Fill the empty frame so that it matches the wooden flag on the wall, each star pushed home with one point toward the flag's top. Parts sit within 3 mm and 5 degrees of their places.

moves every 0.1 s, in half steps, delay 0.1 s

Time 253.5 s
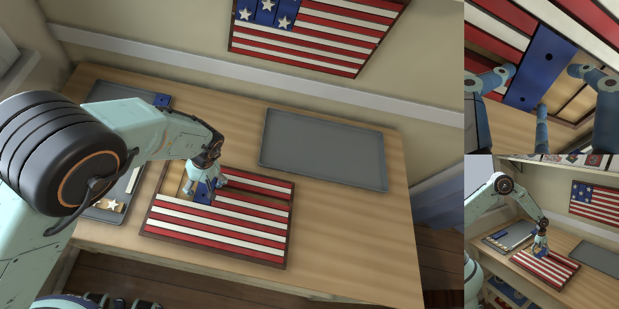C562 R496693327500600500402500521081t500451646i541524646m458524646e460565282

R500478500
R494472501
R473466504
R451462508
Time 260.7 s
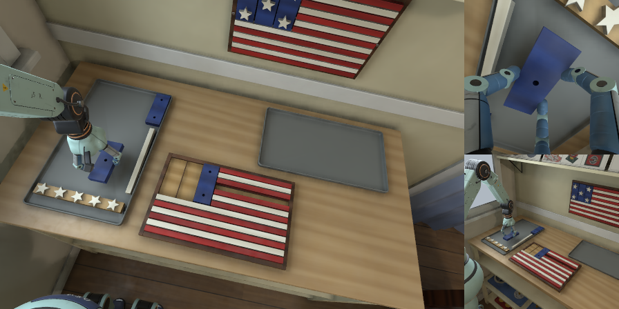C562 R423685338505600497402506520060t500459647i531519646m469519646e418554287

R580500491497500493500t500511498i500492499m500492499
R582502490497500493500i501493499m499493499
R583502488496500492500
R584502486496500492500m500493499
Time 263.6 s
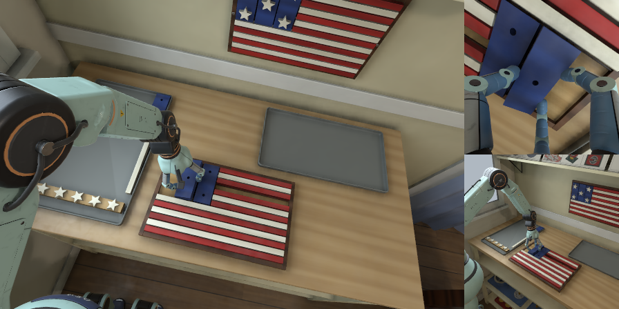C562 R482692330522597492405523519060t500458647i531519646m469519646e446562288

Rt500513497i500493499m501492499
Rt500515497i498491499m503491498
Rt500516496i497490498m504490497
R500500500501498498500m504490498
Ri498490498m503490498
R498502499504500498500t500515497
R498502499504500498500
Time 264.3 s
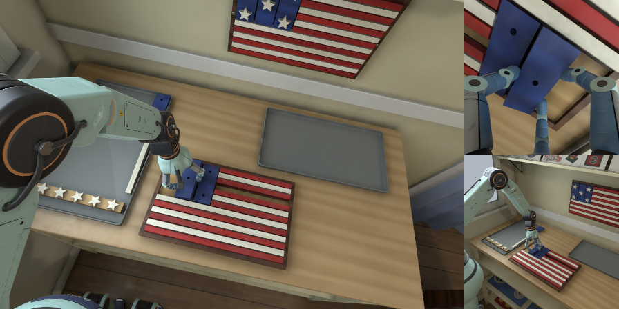C562 R482692330522597493405523519060t500458647i531519646m469518646e445561288

R498502499503500499500
R500502500503500499500
R500502500
hold
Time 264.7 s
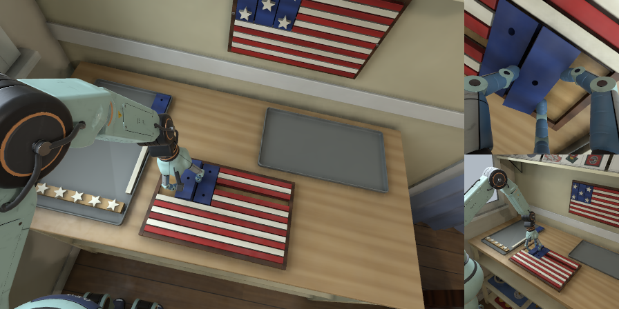C562 R482693330523597496405524520060t500458647i531519646m469518646e445561287

hold
Rt500508498i499496499m501495499
Rt500501500i500500501m501500500
Rt500498500i502501500m498501500
Rt500496500i504502500m496502500
Rt500493499i510506500m490505500
Rt500493500i512506501m490505501
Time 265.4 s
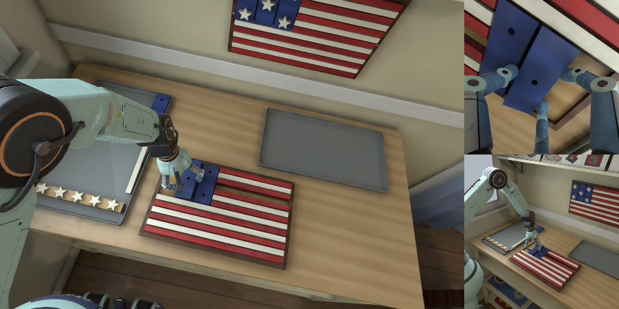C562 R482693330523597495405524519066t500454647i532520646m467520646e445561287

Rt500499500i511506501
Ri504502500m497501500
Ri500499500
R500498500
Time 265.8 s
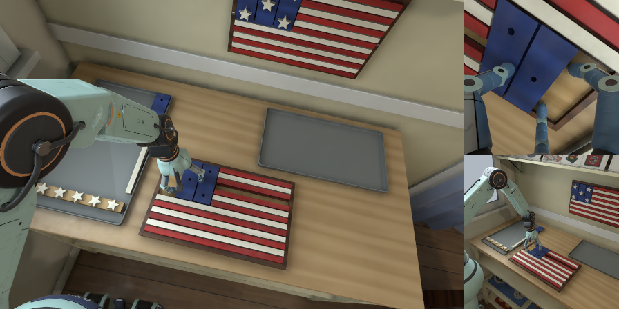C562 R482693330523597496405524519081t500451647i543525646m459524646e445561287

R500496500t500501500i499499500
R500494500
hold
R500498500
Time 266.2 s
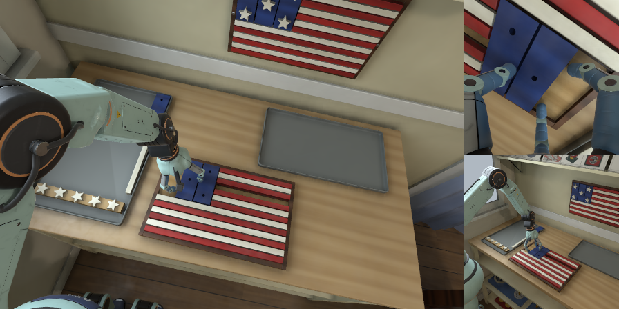C562 R482692330523597496405524519080t500452647i542524646m459524646e445560287

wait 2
R500492500
R500484500
R500476500
R497470505
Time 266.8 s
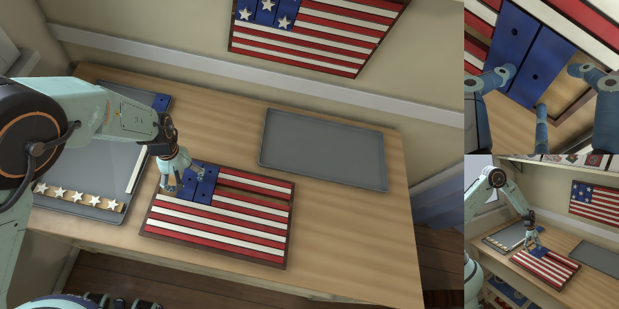C562 R482689330523597496405524519080t500452647i542524646m459524646e444558285

R489468524501500503500
R478470543
R470482559501500506500
R465496570502500508500
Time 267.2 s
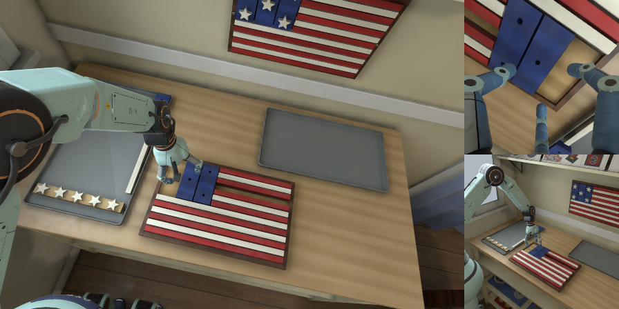C562 R478683336522597496405522520080t500452647i542524646m459524646e441558286

R464502579502500508500
R464504582502500508500
R464504582502500511500
R464504579502500511500
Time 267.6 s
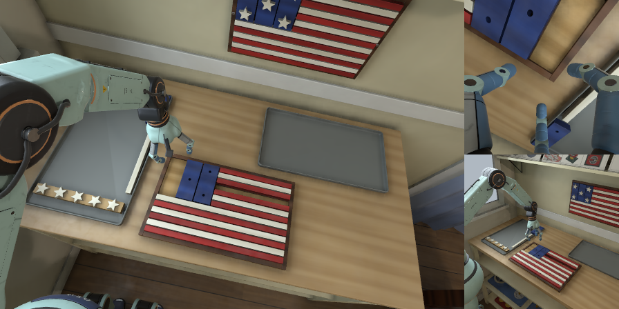C562 R470683354516599497403516520080t500452647i542524646m458524646e439566294

R464504579503500509500
R463504581503500509500
R463502581503500509500
R462502578503500509500
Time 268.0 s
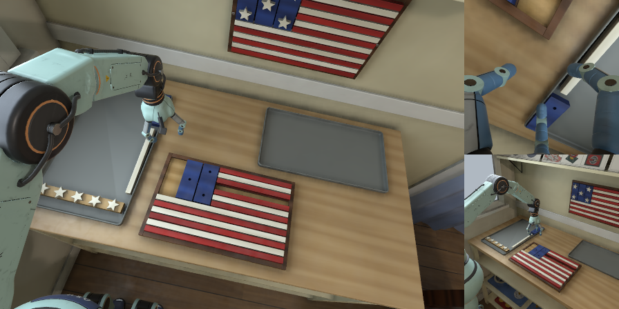C562 R462684371508600498402508520080t500452647i542524646m458524646e437579302

R462506578503500509500
R460510577503500509500
R464520572503500507500
R471530565502500504500
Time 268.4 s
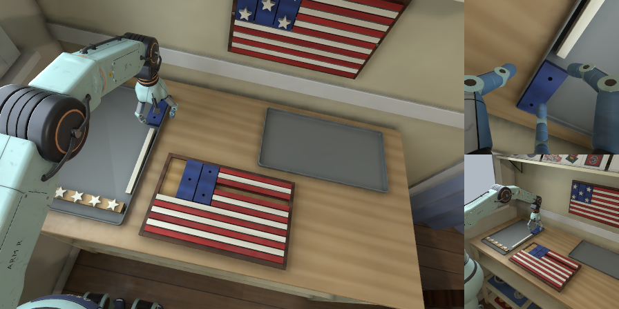C562 R453685388502600499402502520080t500452647i542524646m458524646e435599309

R482528545
R492518523
R497506508
hold
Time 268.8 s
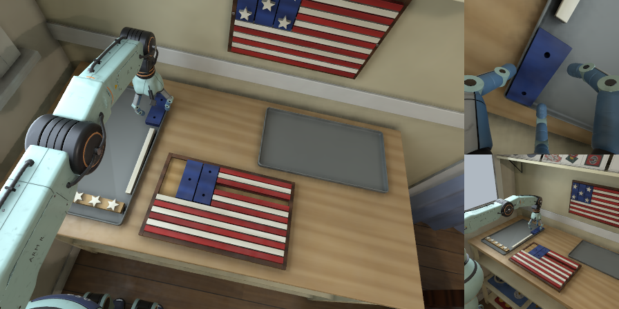C562 R449690396501600499402501520080t500452647i542524646m458524646e433617312

hold
hold
R501508503502500501500
R501512503
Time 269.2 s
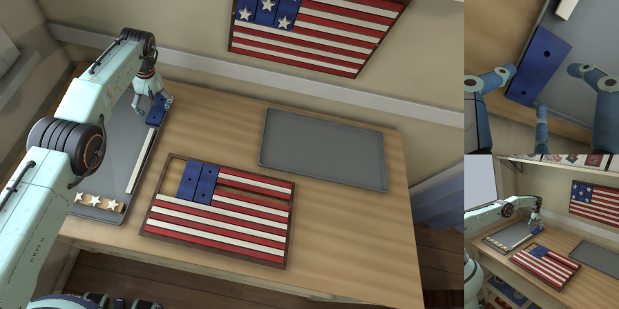C562 R449690396500600500402501520080t500452647i542524646m458524646e433616312

R502512501
R502508501
R497506501
R493502500
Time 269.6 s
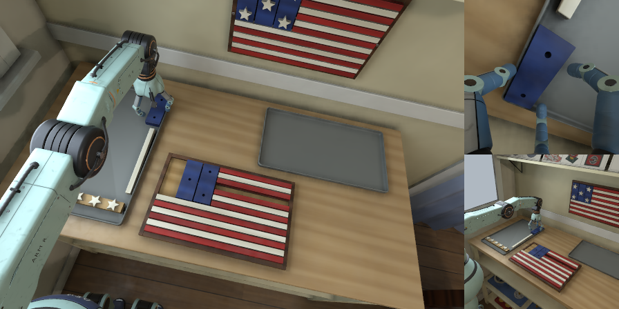C562 R449693397500600500402500520080t500452647i542524646m458524646e433619312

R492498502
R492500502
R492502502
R492502502
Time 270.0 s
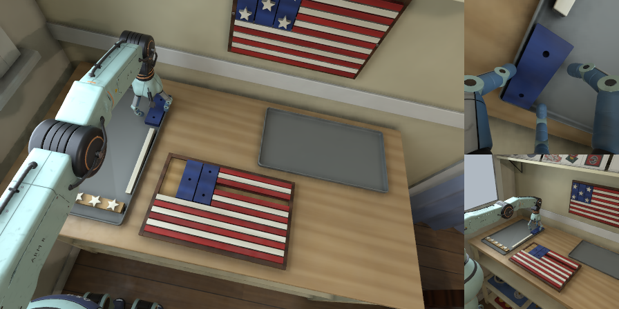C562 R448693397500600500402500520080t500452647i542524646m458524646e433619312

R493504500
R493508500
R492510502
R492512502
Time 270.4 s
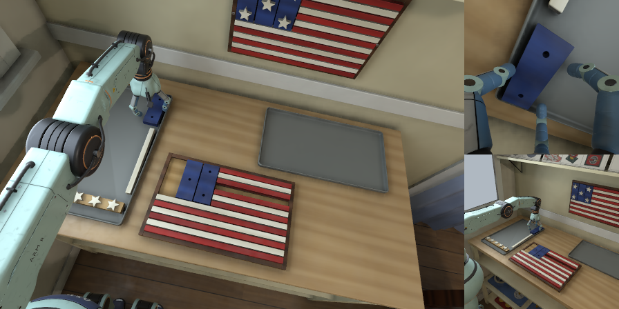C562 R446693397501600501402501520081t500450647i542524646m458524646e432619312

R492516502t500504500
R493518503
R494516501499498504500t500507500
Rt500509500
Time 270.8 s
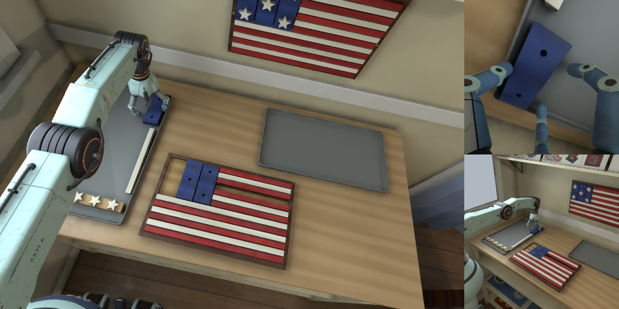C562 R445693397502600500402502520084t500447646i542524646m458524646e431623312

R497516501t500510500
Rt500511500
R497514501t500512500
R499510502
R500504500t500513500
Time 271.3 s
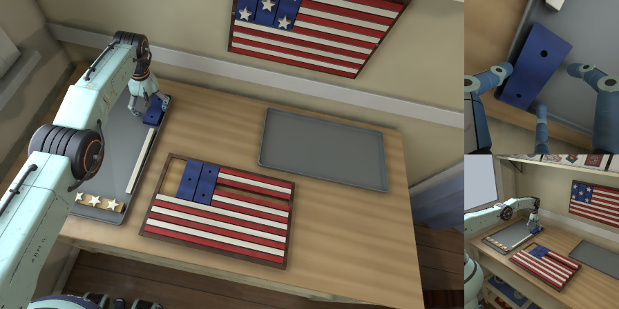C562 R445694397502600500402502520080t500453646i542524646m458524646e431623312

R504490501t500500501
R503488499t500495500
R497494501t500493500
R493498503t500496500
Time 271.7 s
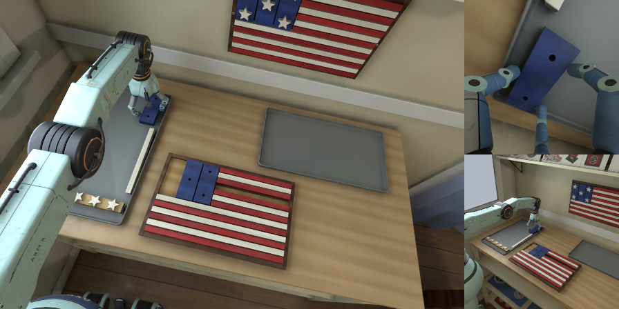C562 R445693397500600500402500520078t500455647i542524646m458524646e431620312

R493502503t500498500
R494506501
R494508501
R497508501
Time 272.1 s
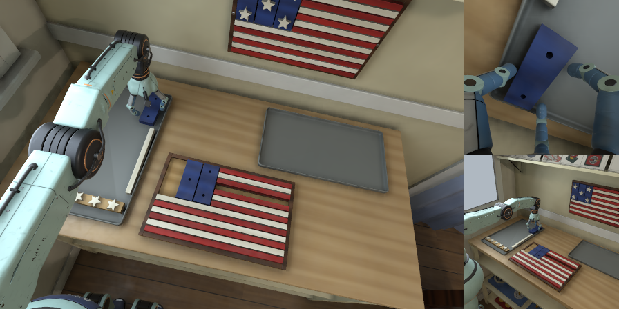C562 R444693398500600500402500520080t500452647i542524646m458524646e431622312

R498508499e500494500
R501508498
R500504500
hold
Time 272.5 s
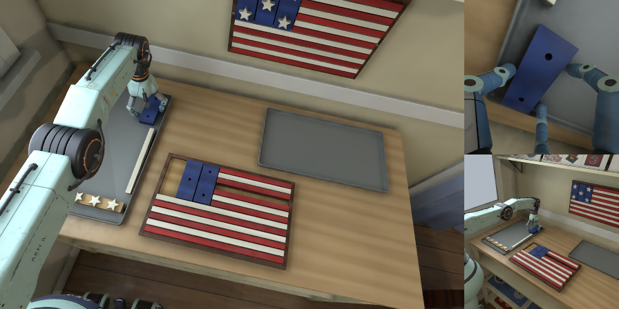C562 R444695398500600500402500520080t500452647i542524646m458524646e431622312

hold
hold
R500498500t500505500i496497500m504498500
hold
Rt500505500i496498500m504498500
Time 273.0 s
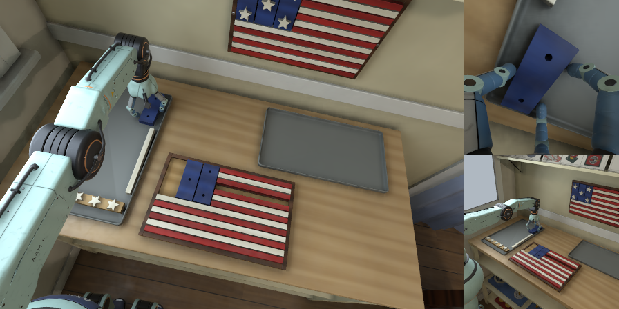C562 R444695398500600500402500520076t500454647i540523646m460523646e431623312

Rt500505500i496498500m504498500
Rt500501500i496498500m504498500
Rt500499500i499500500
Rt500504500i497498500m503498500
Rt500512498i489493498m510493498
Rt500518496i481488494m517489495
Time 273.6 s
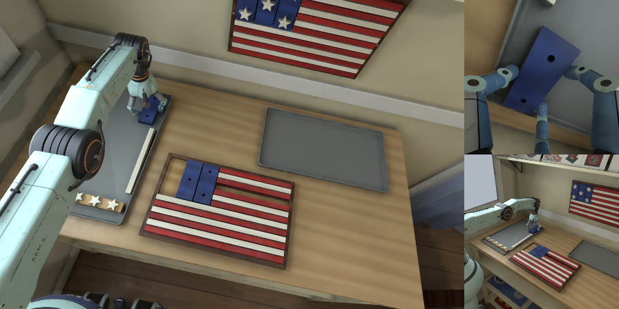C562 R444695398500600500402500520068t500457647i536521647m465521646e431623312

Rt500519495i481487493m518487494
R501498498t500521494i486487495m513487495
R501494498t500517497i494490498m507490498
R499492497t500513497i502493500m499493500
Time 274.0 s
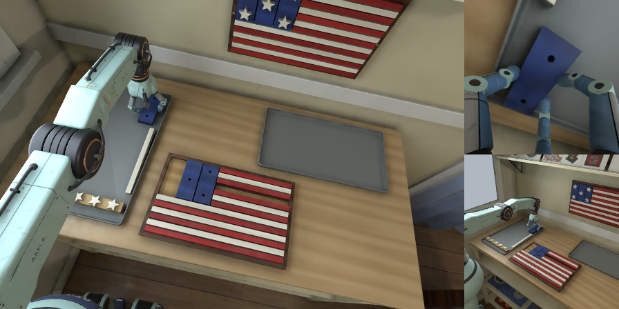C562 R444695398500600500402500520051t500458647i521519643m478519644e431622312

R499490497t500510498i506495501m495495501
R499488497t500509498i508496501m493496501
R500488500t500507499i509496502m491497502
R499488497t500506499i506497501m493497501
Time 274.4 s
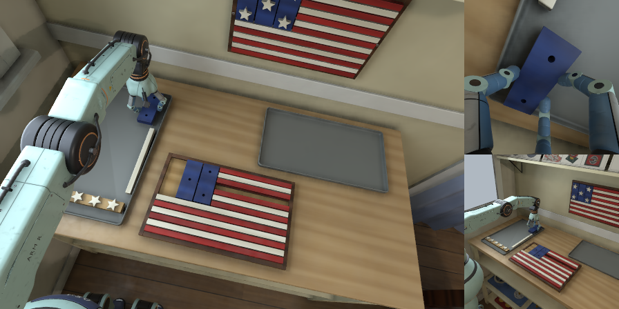C562 R444692397500600500402500520056t500458647i526520645m474520645e431616312

R500482493t500505499m496498500
R501474491t500506499i499497499m501497499
R503482492t500508499i494495498m506494498
R502494497t500512498i491493497m510493497
